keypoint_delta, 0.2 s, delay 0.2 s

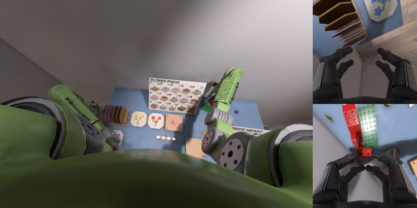R 448 737 408, 0 100 0, -66 0 -75, 26, tips 18 -22 147, 18 21 147, -18 8 142, -18 -8 142. L -443 675 245, 0 100 -1, -54 0 -84, 58, tips 19 37 146, 18 -37 147, -18 -37 147, -18 37 146. Base. Camera 1666, 0 91 42, 100 0 0

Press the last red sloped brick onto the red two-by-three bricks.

R501516508485500495513501510t500510496i500485495m500500500r500500500 L500500500502500503497500495i500500500m500500500r500500500 B500500500
